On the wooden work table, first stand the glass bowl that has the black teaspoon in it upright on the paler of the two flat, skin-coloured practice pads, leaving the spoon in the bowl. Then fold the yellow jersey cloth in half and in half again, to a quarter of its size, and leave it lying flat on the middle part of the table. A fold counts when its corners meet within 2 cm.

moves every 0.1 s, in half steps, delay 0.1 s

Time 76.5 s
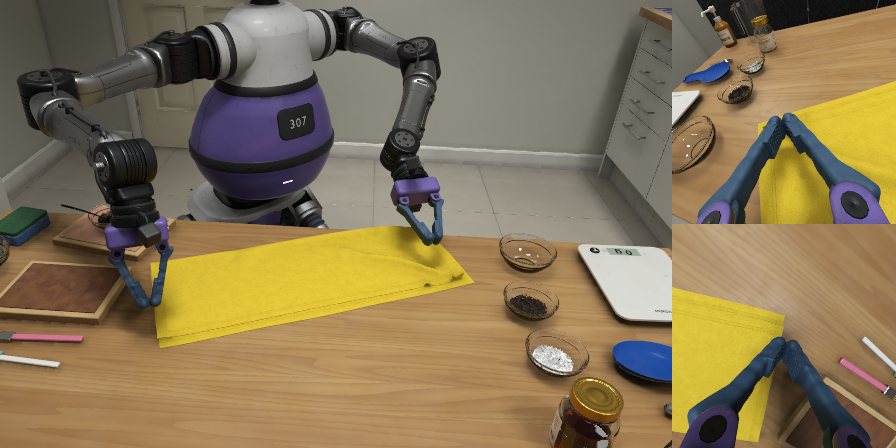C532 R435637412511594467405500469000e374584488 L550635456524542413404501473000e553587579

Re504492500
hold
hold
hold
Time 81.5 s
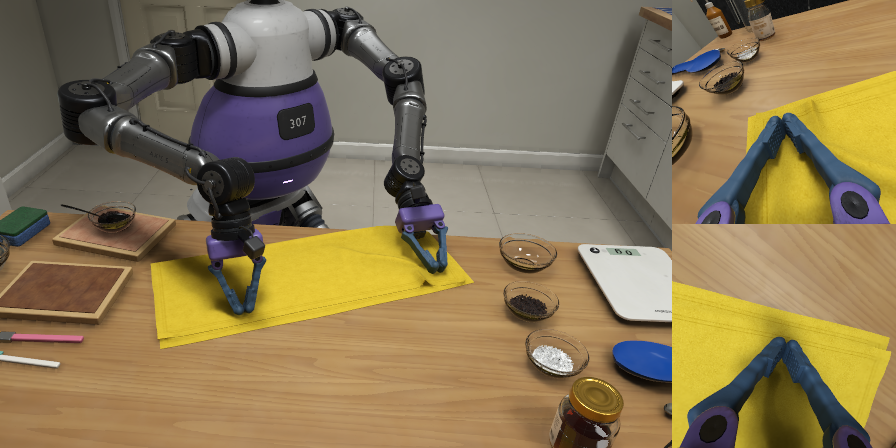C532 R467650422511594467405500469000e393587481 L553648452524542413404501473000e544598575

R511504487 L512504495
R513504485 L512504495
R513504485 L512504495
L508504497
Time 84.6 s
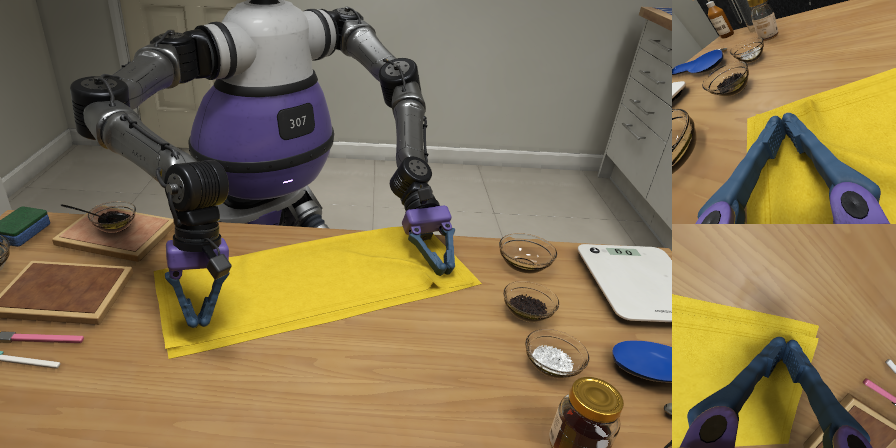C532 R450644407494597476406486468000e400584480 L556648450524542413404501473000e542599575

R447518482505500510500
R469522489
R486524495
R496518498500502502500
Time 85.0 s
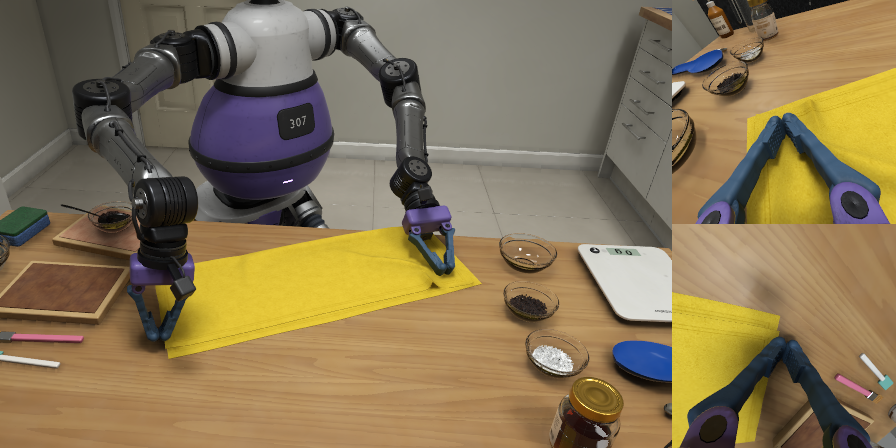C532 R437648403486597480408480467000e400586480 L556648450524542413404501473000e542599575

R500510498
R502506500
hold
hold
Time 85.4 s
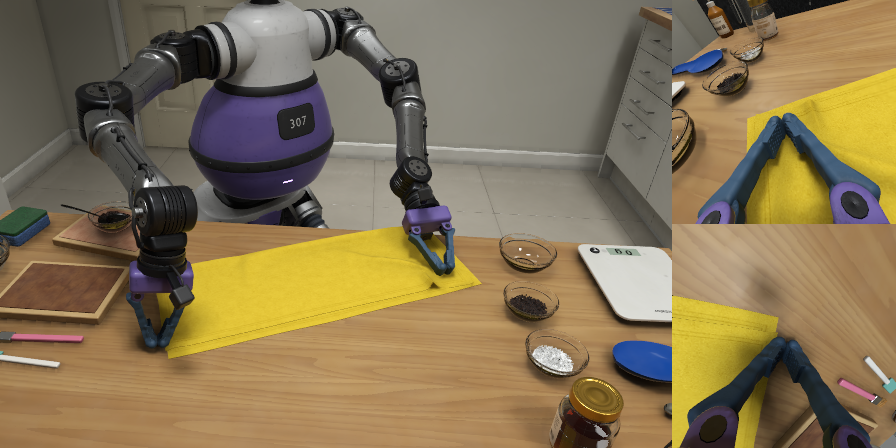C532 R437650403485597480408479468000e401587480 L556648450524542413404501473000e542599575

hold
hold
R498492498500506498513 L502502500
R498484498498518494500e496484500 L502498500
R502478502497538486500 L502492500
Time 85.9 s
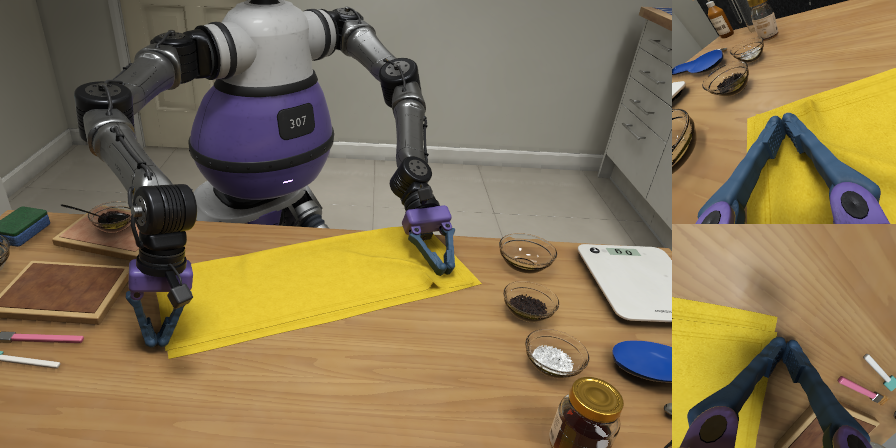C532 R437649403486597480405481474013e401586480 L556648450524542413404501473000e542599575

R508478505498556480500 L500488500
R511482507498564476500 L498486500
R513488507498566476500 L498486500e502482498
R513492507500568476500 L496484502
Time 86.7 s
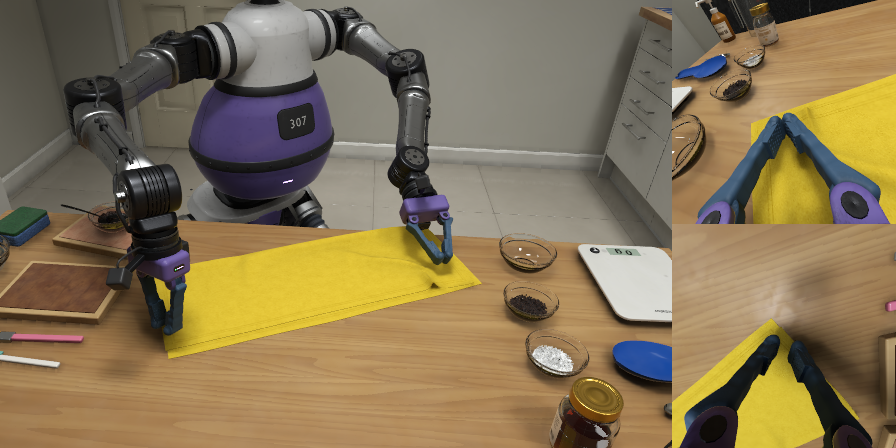C532 R442644405502599485421511561013e397585481 L554642452525542413404501473000e546594576

R512502495508568479500 L483490511
R512500495506568478500 L483490513
R513500493508566481500e504498500 L481490513
R512502495512566481500 L483490511
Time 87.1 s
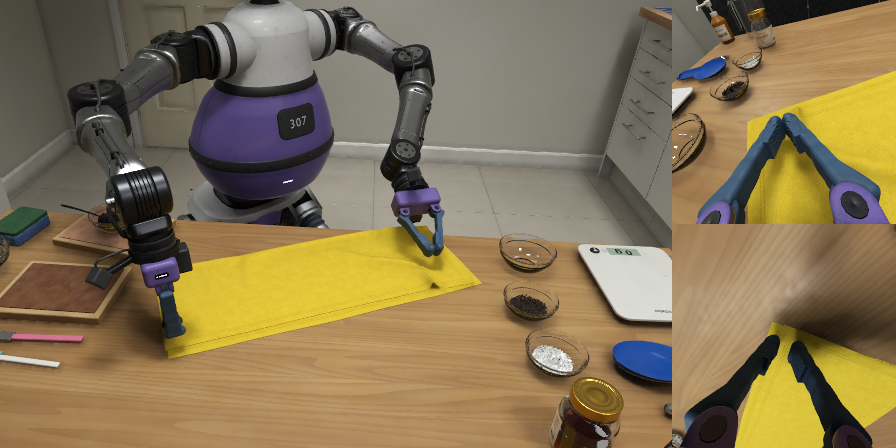C532 R444644404511599487465516592013e399587480 L550640454525542413404501473000e550591577

R515502493514566481500 L481490511
R515506493516566481500 L481490513
R515508493516564481500 L483490513
R513514493513558485500 L483490511
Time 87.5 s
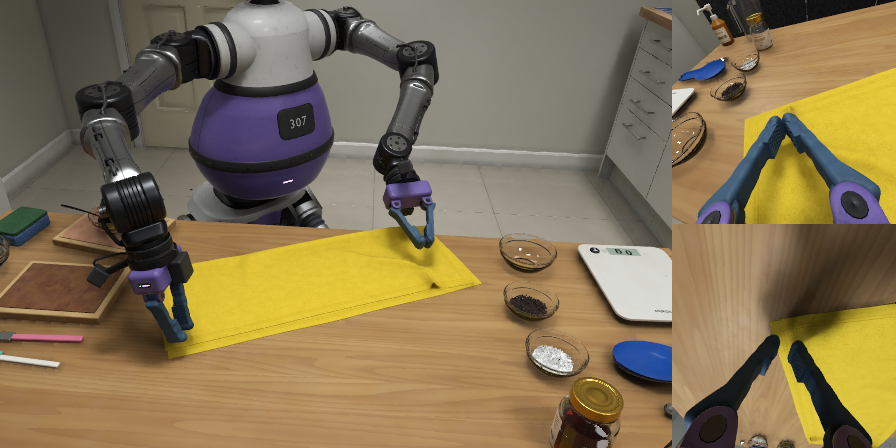C532 R448645402521597491522505597013e403588480 L545637457525542413404501473000e553589579

R510520495511546489500 L481490511
R506522498505526492500 L483490511e504482502
R502520500 L483490511e504484502
R500514500 L485492509
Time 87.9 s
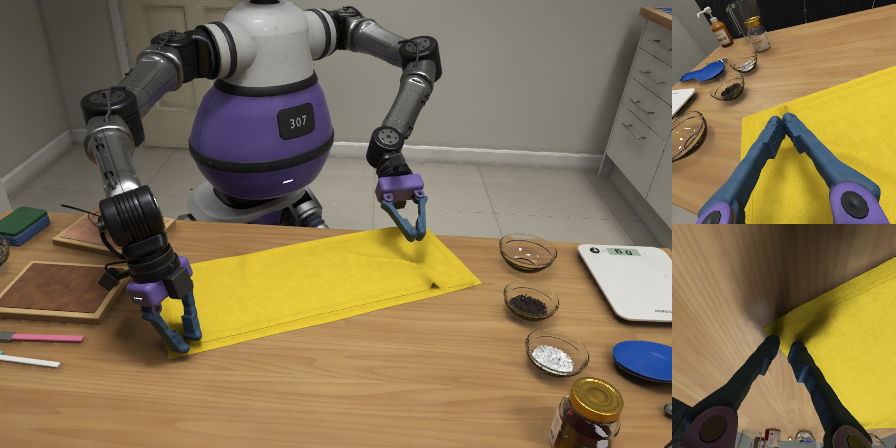C532 R450649401524596490543498590013e404590480 L542635459524542413404501473000e554587579

R500510500 L491496507
hold
L498500500
hold
hold
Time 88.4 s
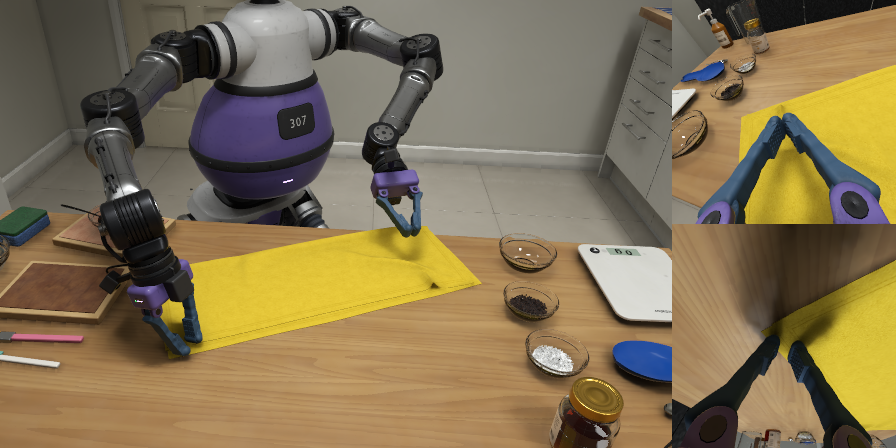C532 R450650401525596490543498590013e404591480 L540634461524542413404501473000e554586580

R500502500500500500500
hold
hold
hold
R500500500
hold
hold
hold
R500500500500500500533
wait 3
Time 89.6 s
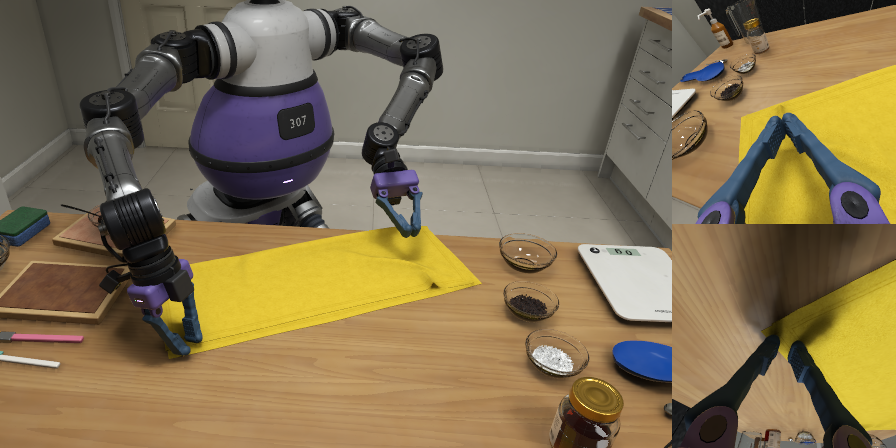C532 R450650401525596490543498590014e403591480 L540634461524542413404501473000e554586580

hold
hold
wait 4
R498498498500500500504
R498490498502498500500
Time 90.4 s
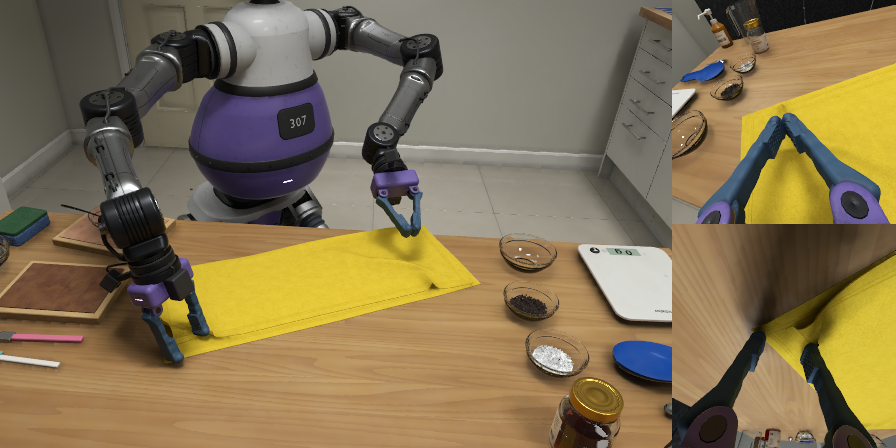C532 R450649402525596490543498590046e403591480 L540634461524542413404501473000e554586580

R500476502502494502500
R498466506500486504500
R493472511497468508500
R489484515499454514500
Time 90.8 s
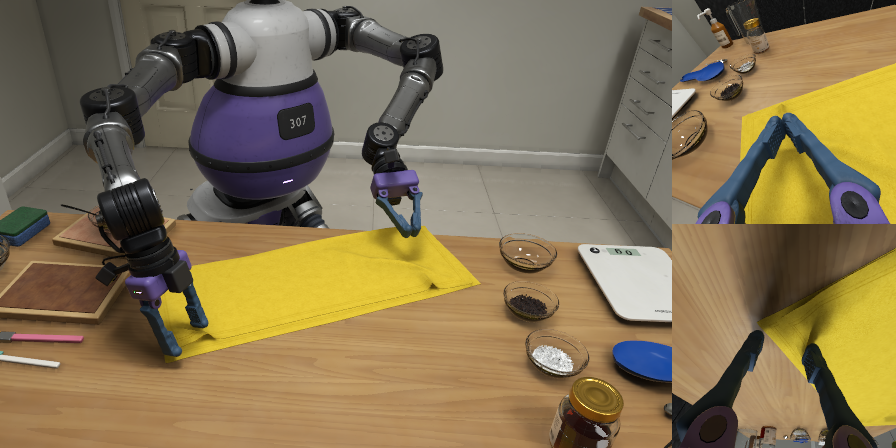C532 R449645402524597492538499592050e404588480 L540634461524542413404501473000e554586580

R487490517499448516500
R488494519499446514500
R486496519499446514500
R487496517499446516500
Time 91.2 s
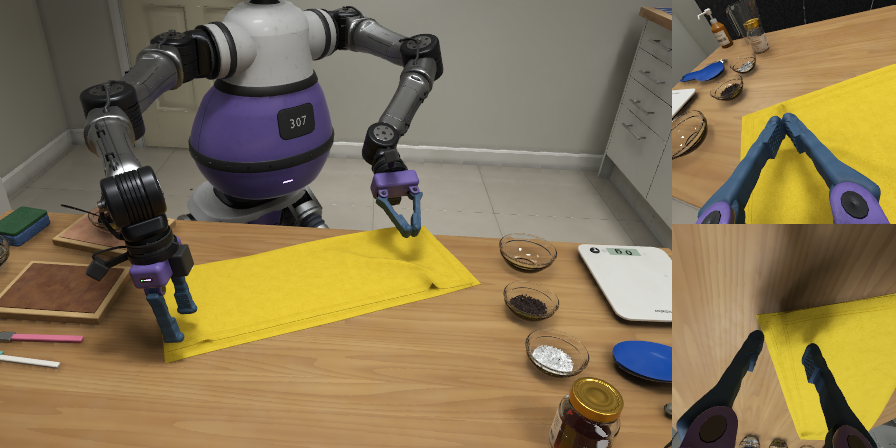C532 R446642406515599498501502600050e404587480 L540634461524542413404501473000e554586580

R487496517497446516500
R489496517497448514500
R489498513499458512500e492490499
R493498508499472508500e496488500
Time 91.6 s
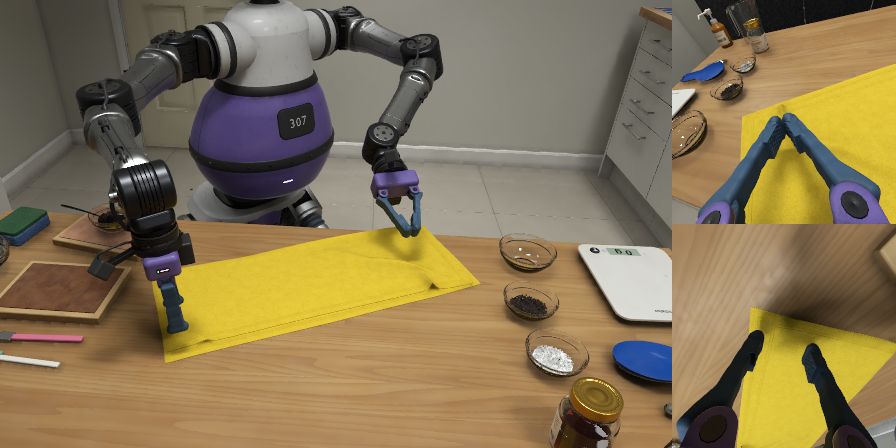C532 R443641409504600500460502592050e402586480 L540634461524542413404501473000e554586580

R498498504500486504500
hold
hold
R504500496496484502525
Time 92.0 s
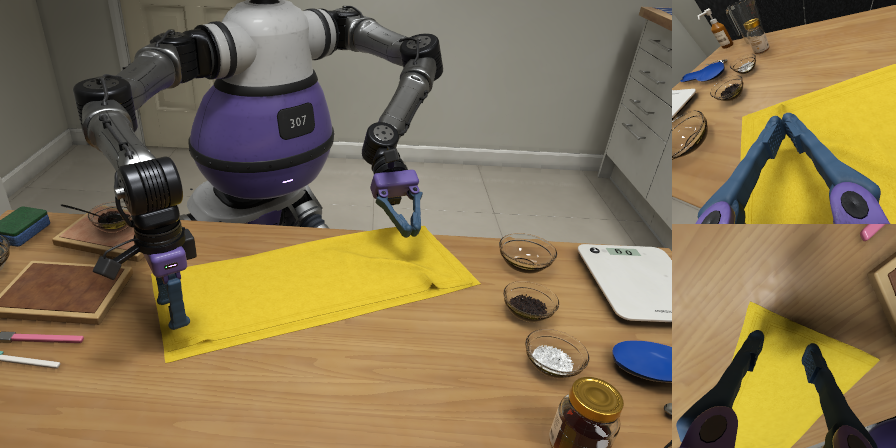C532 R443641410500600500448501585050e402584480 L540634461524542413404501473000e554586580

R511500491492466501500
R517502483488448503500
R522504478484434505500
R524504478481428507500
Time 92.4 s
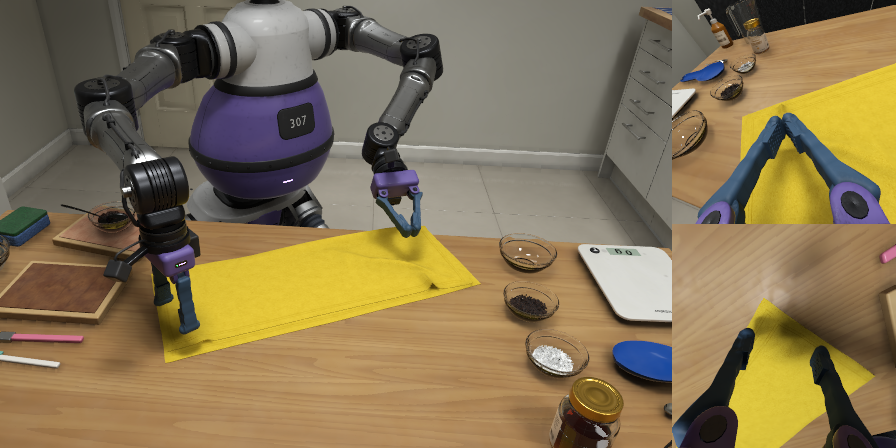C532 R445641408500600492424505565075e403585480 L540634461524542413404501473000e554586580

R522506478481428509500
R522510476481428511500
R524512478481432513500e502502500
R519520483485448511500e500500502
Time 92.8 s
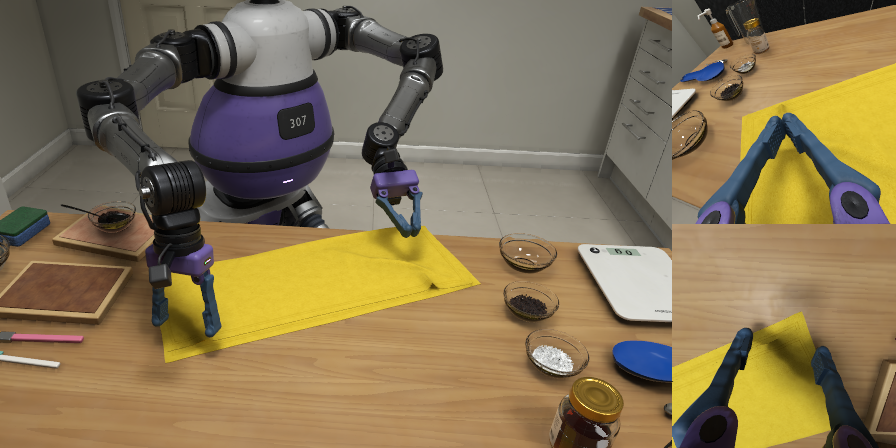C532 R450642403501598480402505521075e403586480 L540634461524542413404501473000e554586580

R511530489489466507500
R504530494496484504500
R500524498
R498516500
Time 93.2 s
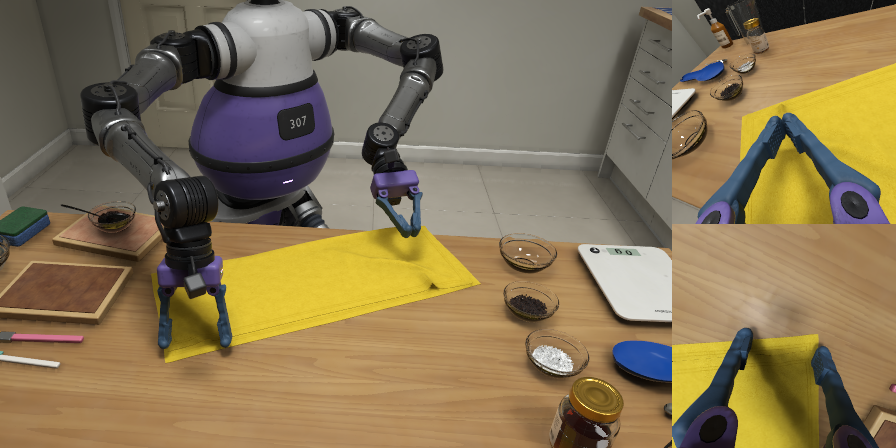C532 R453648401501596473400499493075e404587480 L540634461524542413404501473000e554586580

R500510500
R500508500
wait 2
R500502500500500500500
hold
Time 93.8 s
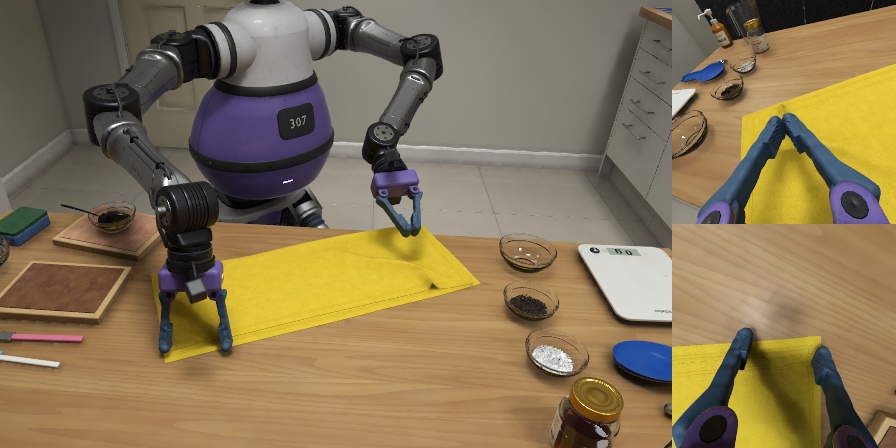C532 R453650401501596472400499493075e404588480 L540634461524542413404501473000e554586580

hold
hold
R500500500500500500500
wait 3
R500500500500500500512
hold
hold
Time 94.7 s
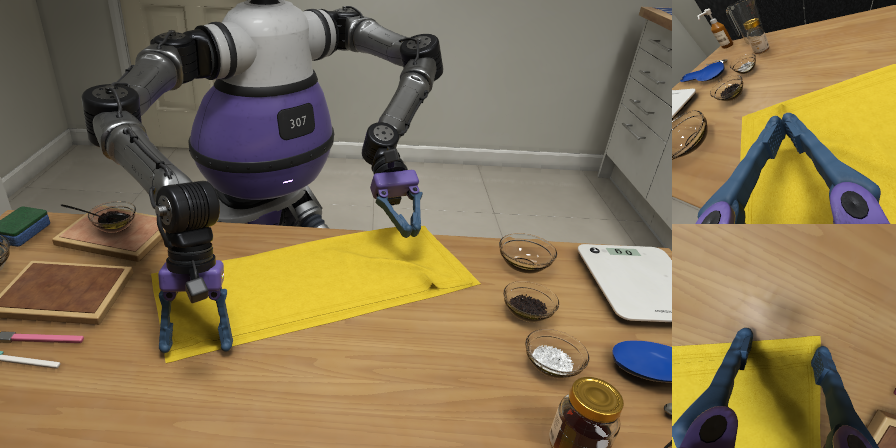C532 R453649401501596472400499492075e404588480 L540634461524542413404501473000e554586580

hold
R498502500
R496506500
R494508500500500498500
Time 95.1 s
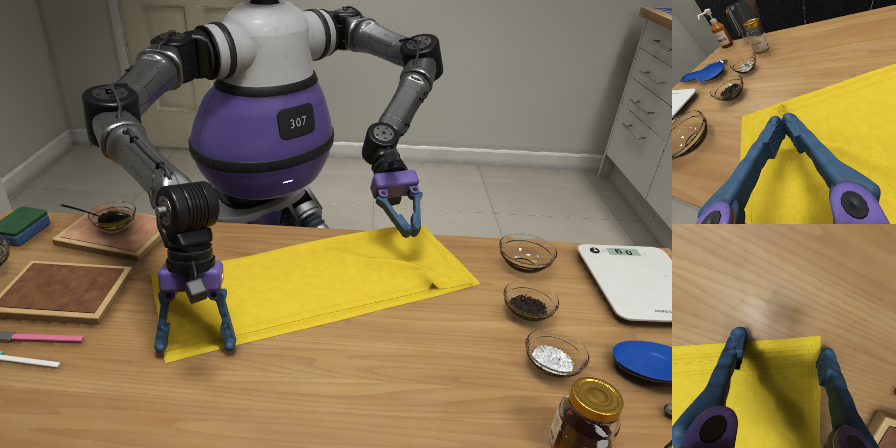C532 R453650401501596472400499492087e404588480 L540634461524542413404501473000e554586580

R492508499
R492508499
R494508500
hold
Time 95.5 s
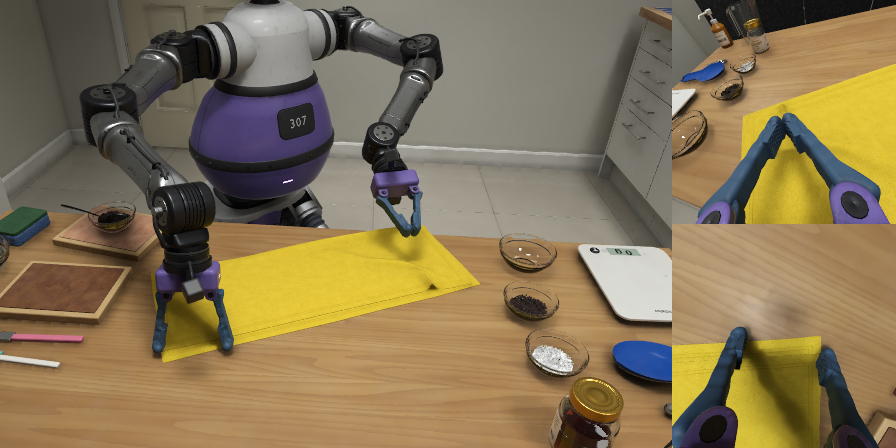C532 R452650401502596472400500492087e403588480 L540634461524542413404501473000e554586580

hold
R498506500
R498496500
R496484500502502500500
R490478497502508500500
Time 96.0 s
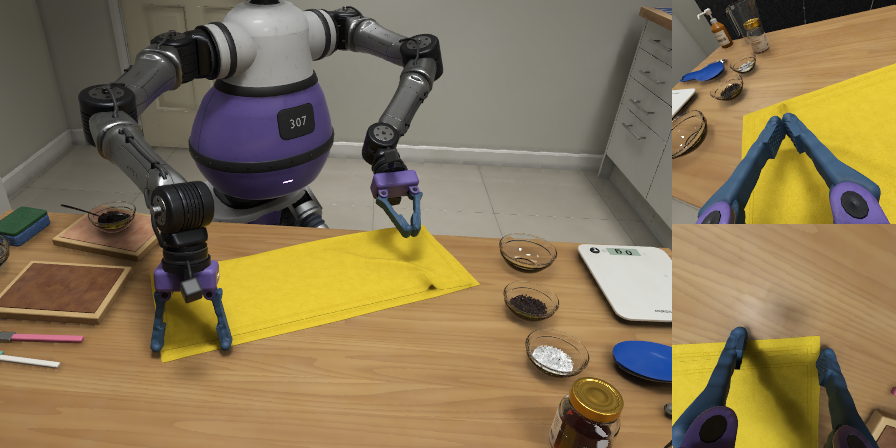C532 R451649401501596472400499493087e403588480 L540634461524542413404501473000e554586580

R484480497504512500500
R488488497
R496496500
hold
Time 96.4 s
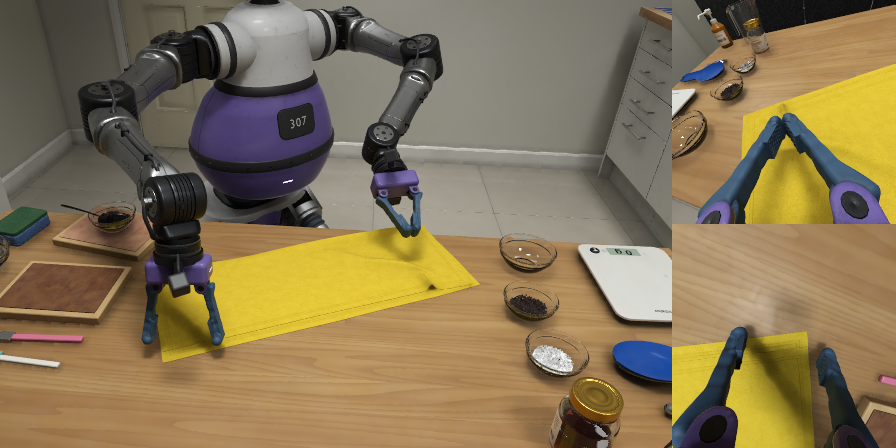C532 R449645400500597474400499498087e403587480 L540634461524542413404501473000e554586580

hold
R490500497502508500460
R482498497504514500460
R488502499502510500460
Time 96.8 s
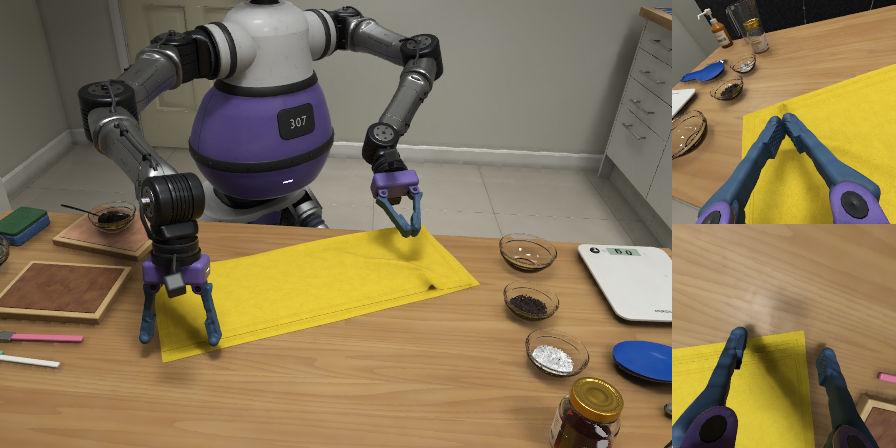C532 R447645400498597476400499504070e403587480 L540634461524542413404501473000e554586580

R496506500500504500467
R500510498
R500510498
R500512500
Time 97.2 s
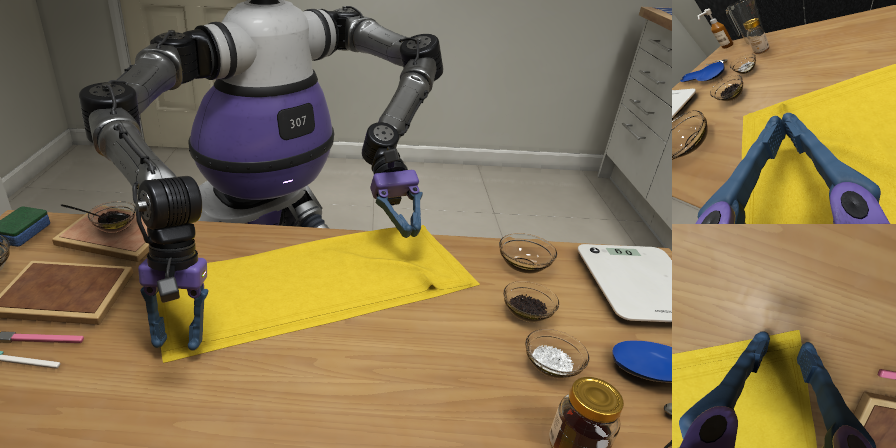C532 R446647400498597476400499506037e403587480 L540634461524542413404501473000e554586580

R500514500
R500514500
R500512500
hold
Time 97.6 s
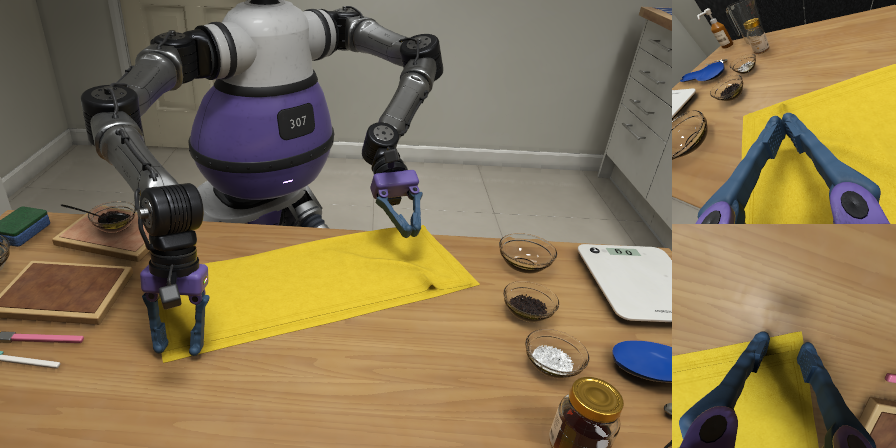C532 R446649400498597476400499506037e404588480 L540634461524542413404501473000e554586580

R500506500
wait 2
R500498500
R500492500
R502492502500506500500
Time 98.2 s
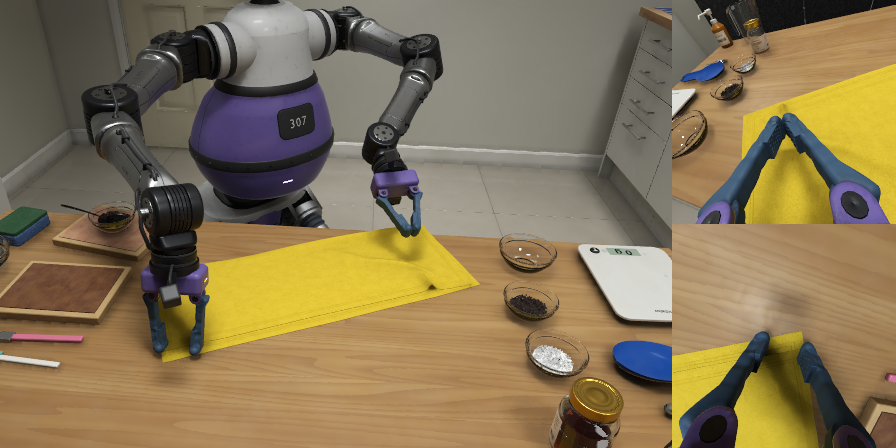C532 R446649400498597476400499506037e404588480 L540634461524542413404501473000e554586580

R506496504500512500500
R506504504500510500500
R502508502
R500510500
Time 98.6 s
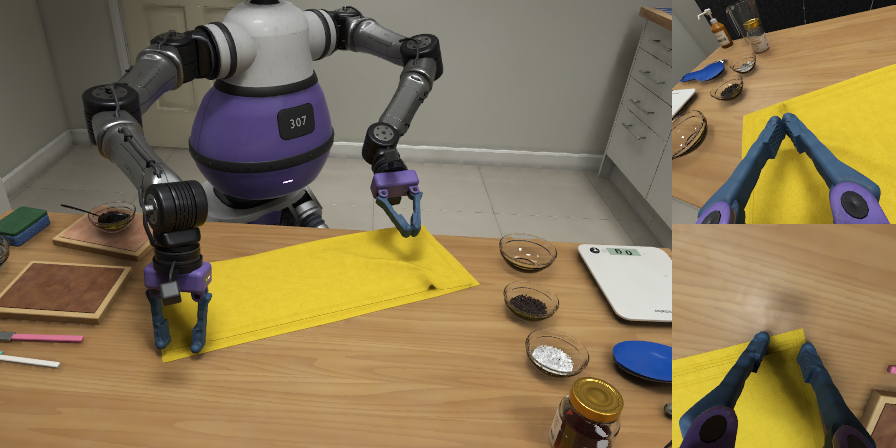C532 R447649400496597476401499512037e404588480 L540634461524542413404501473000e554586580

R500508500
hold
hold
R500502500
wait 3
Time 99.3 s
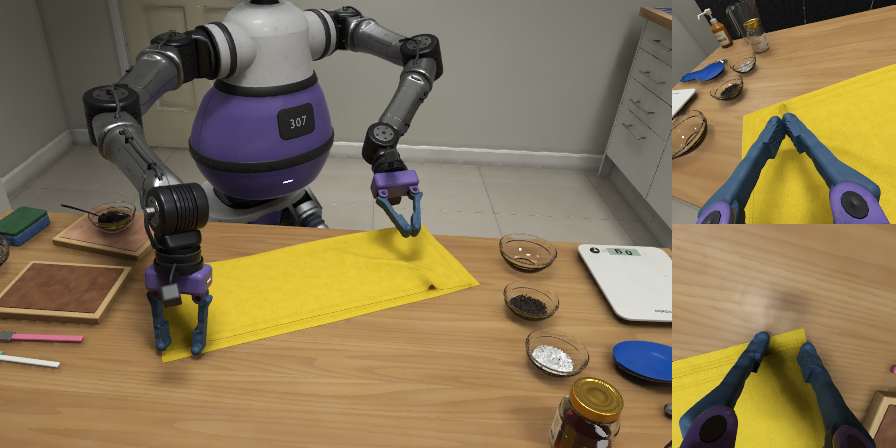C532 R447649400496597476401499512037e404588480 L540634461524542413404501473000e554586580

R500500500
hold
hold
hold
R500502500500500500517
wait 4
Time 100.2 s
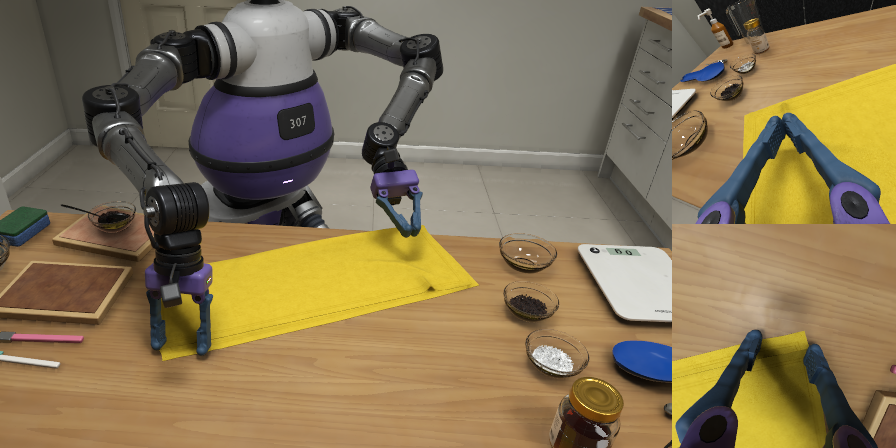C532 R447649400496597476401499512054e404588480 L540634461524542413404501473000e554586580

R496504500
R492508499
R488508501
R486508501
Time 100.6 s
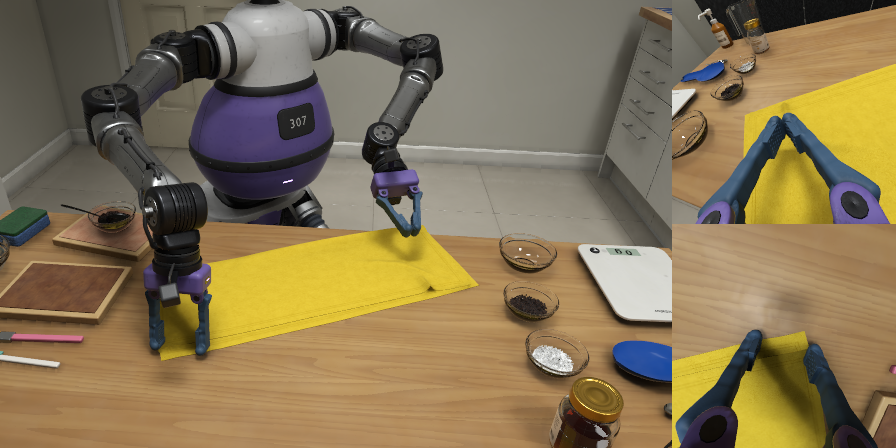C532 R446649401496597476401499512054e403589480 L540634461524542413404501473000e554586580

hold
hold
hold
R500502500
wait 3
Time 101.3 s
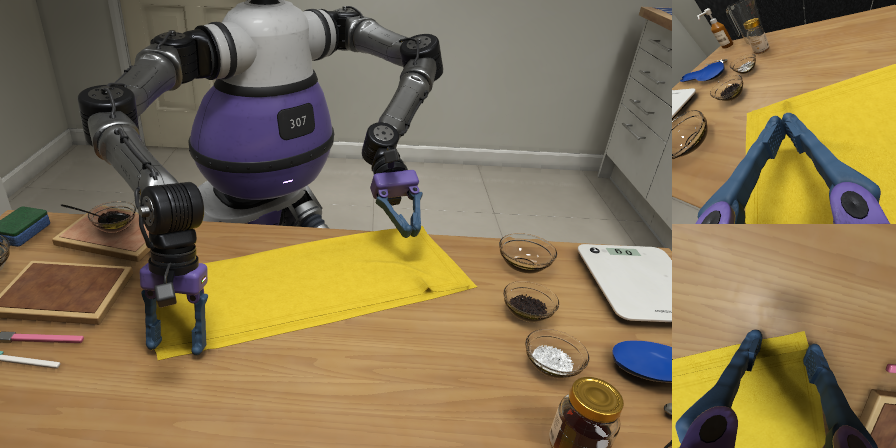C532 R445649401496597476401499512054e402588480 L540634461524542413404501473000e554586580

R500500500
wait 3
R500502500500500500516
R498506498
R498508498
R498508500
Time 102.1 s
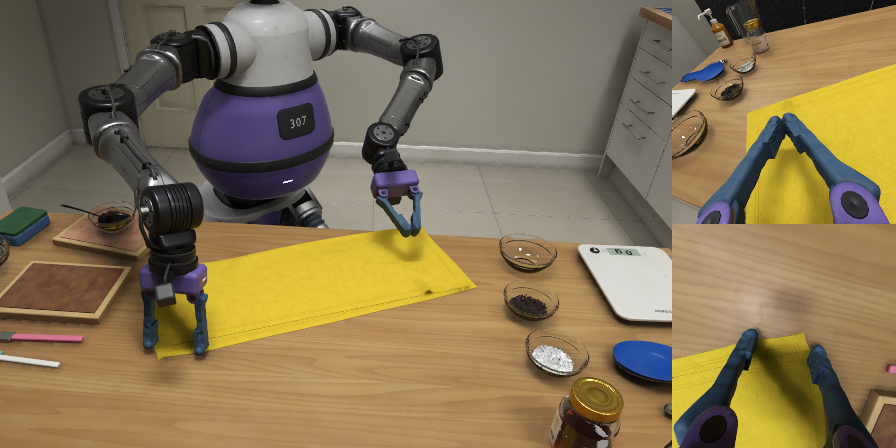C532 R445650401496597476401499512070e403589480 L540634461524542413404501473000e554586580

hold
hold
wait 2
R500508500500500500500
R500508500500500498500
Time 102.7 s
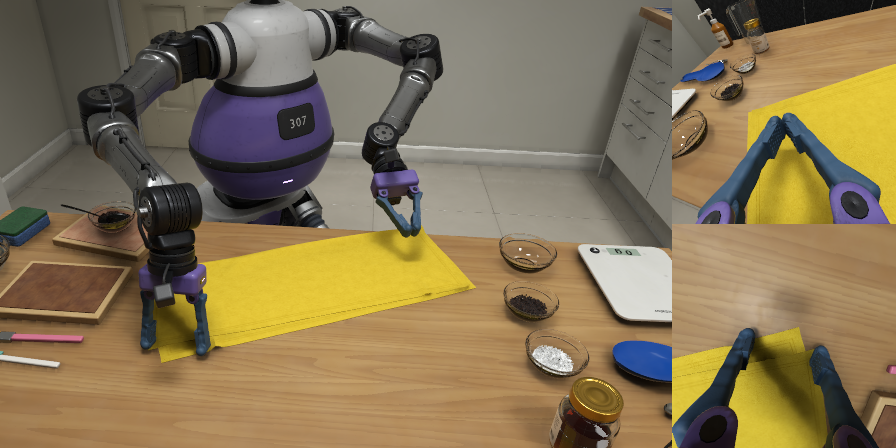C532 R445650400497597476401500512070e402589480 L540634461524542413404501473000e554586580

R500508498500496500500
R500508496500490500500
R498508494500484500500
R498508494500482500500
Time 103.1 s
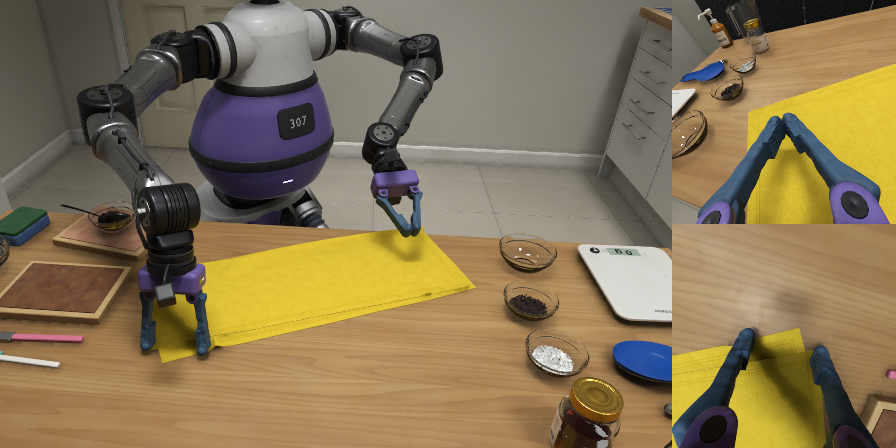C532 R445650400498597475400500507070e402589480 L540634461524542413404501473000e554586580

R501508492500480500500
R501508492500480500500
R501508492500480500500
R501508492500482500500
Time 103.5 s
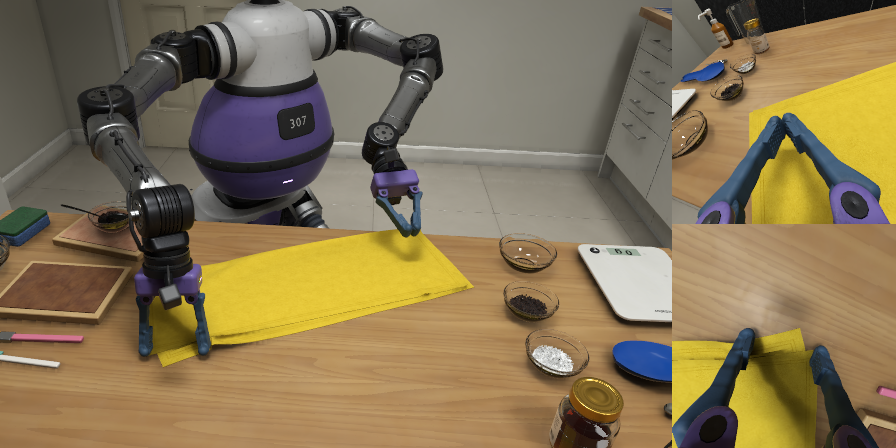C532 R445650399502597475400500492070e402589480 L540634461524542413404501473000e554586580

hold
R498508498500496500500
hold
hold
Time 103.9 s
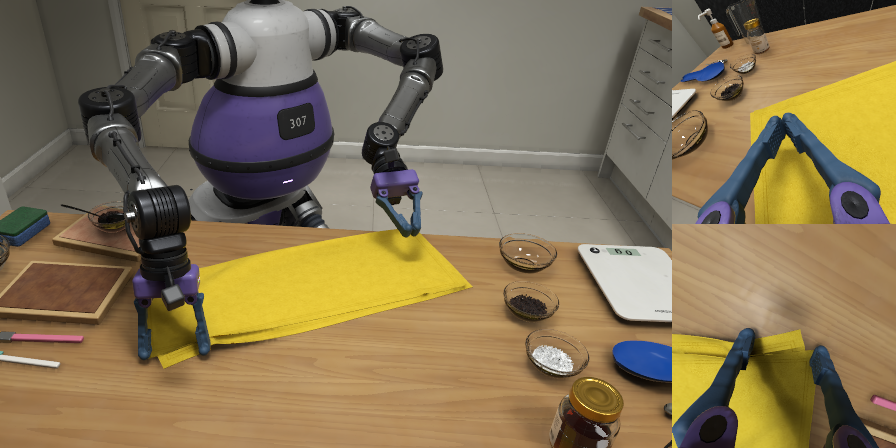C532 R445650398503597475401500486070e403590480 L540634461524542413404501473000e554586580

R498500498
R498490500502502500500
R496476502502516500500
R492466503502534500500
R484470505504552500500
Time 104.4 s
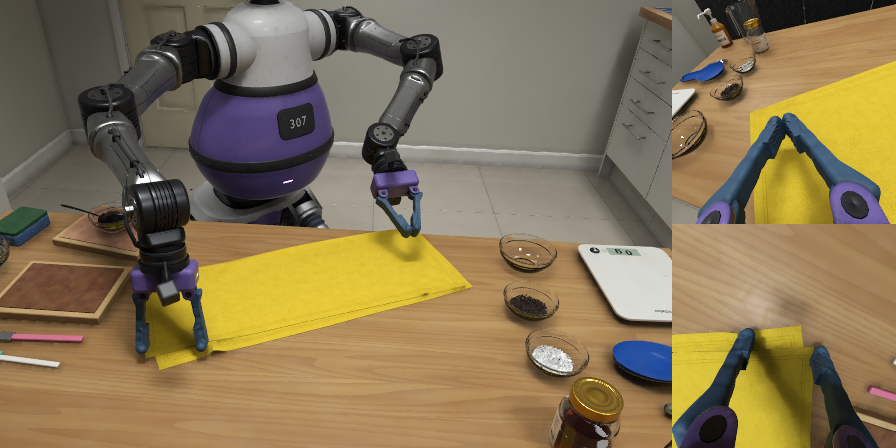C532 R445646398501597476400500495070e403588480 L540634461524542413404501473000e554586580

R479476506504564500500
R477484506502570502500
R477490508500570504500e518488497
R477496508500570504500e520488498
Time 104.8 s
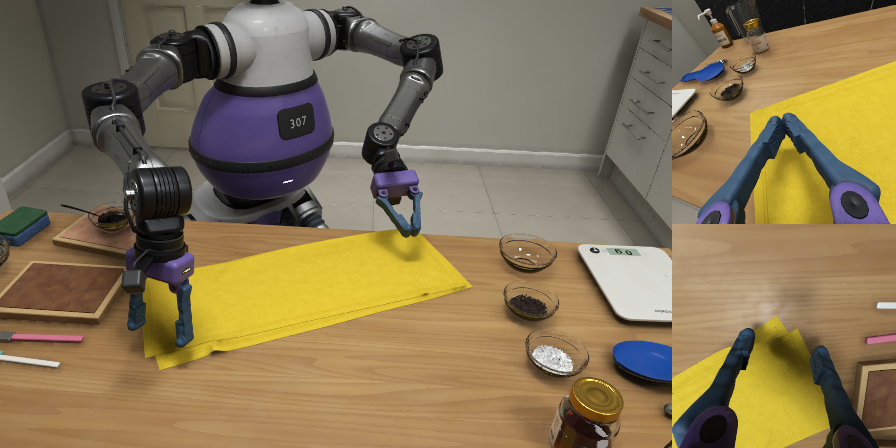C532 R440641400490598481410499543070e405586480 L540634461524542413404501473000e554586580

R475496508498570504500 L500500500
R473496508494570506500
R473496508491568507500
R477498508493556508500
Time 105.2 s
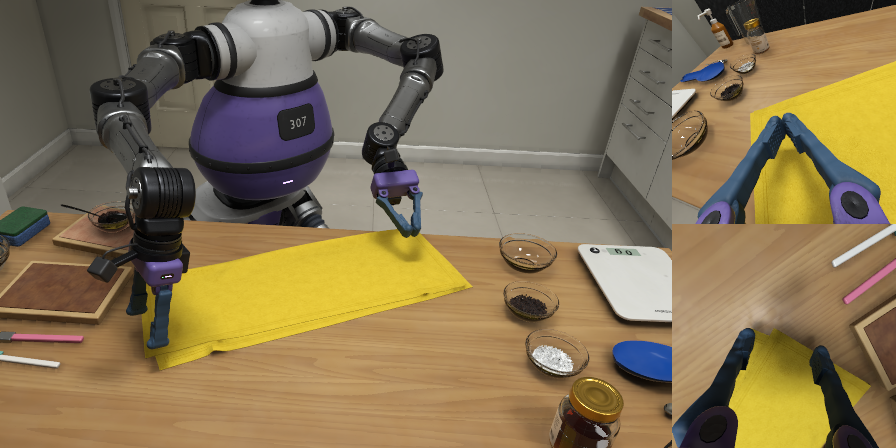C532 R434640401477596486444499583070e409584480 L540634461524542413404501473000e554586580

R485500507496540506500
R492500503496520502500
hold
R500500500500500500500
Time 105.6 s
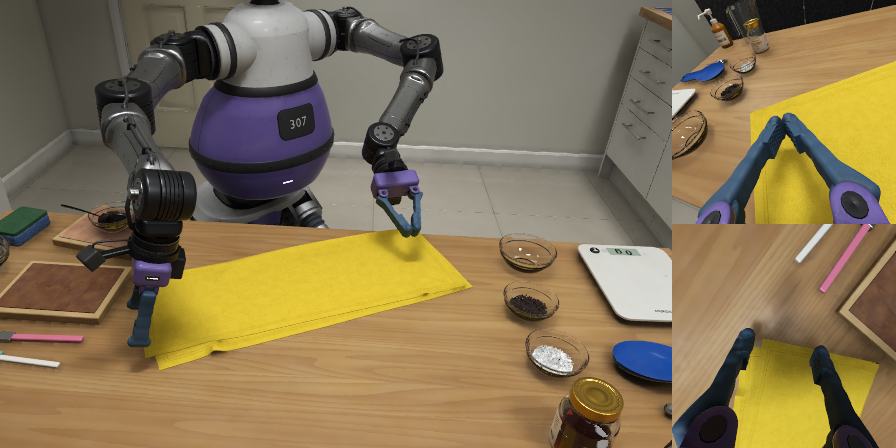C532 R431640402471595489467501594070e411585479 L540634461524542413404501473000e554586580

hold
hold
R500502500502498498466
R502504500502496494500
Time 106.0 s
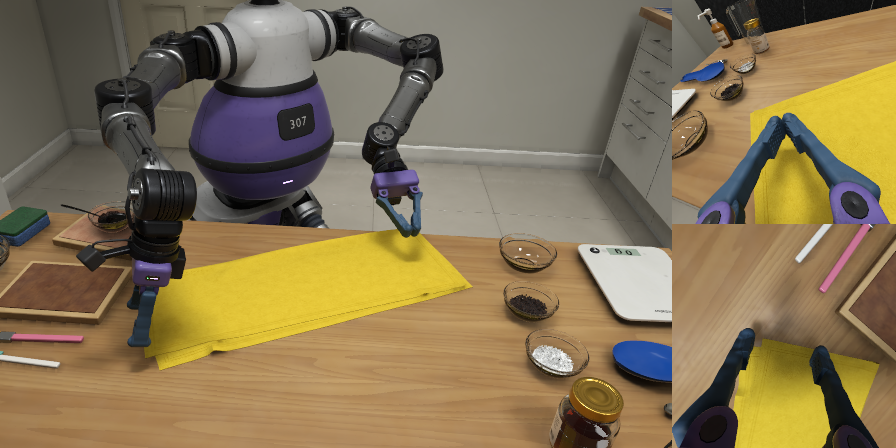C532 R431640402472595490466500594070e411585479 L540634461524542413404501473000e554586580

R502508500505494488500
R502512500505494486500
R502524500505494490500
R502534500
